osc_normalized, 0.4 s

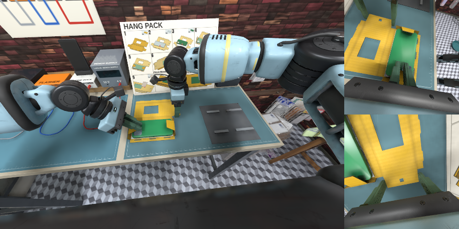R 548 -61 12, 0 0 -100, 100 -2 0, 85. L 449 95 33, -1 -62 -79, -100 2 0, 10. Base. Head -6 52. Camera 203 -8 400, 61 -6 -79, -11 -99 0

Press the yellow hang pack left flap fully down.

[0.000, 0.000, 0.000, 0.000, 0.000, 0.000, -0.46, 0.000, 0.000, 0.000, 0.000, 0.000, 0.000, 0.82, 0.000, 0.000, 0.000, 0.000, 0.000]
